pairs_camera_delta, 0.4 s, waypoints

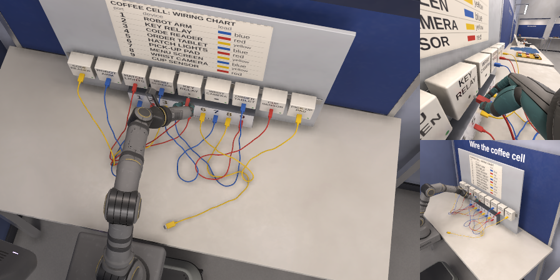R -76 -116 1728, 14 -35 93, 98 19 -7, 2, tips 14 29 104, 14 50 106, 5 37 55. Base. Camera 1755, 0 -37 -93

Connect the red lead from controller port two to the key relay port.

position x=+2 y=-8 z=+7 rotation rx=+0.3 ry=+0.2 rz=-0.7 grip=-2 thumb thumb_x=+0 thumb_y=+6 thumb_z=-2 index index_x=+1 index_y=-6 index_z=-2 middle middle_x=+0 middle_y=+1 middle_z=+0 | base forward=+0 left=+0 turn_left=+0.0
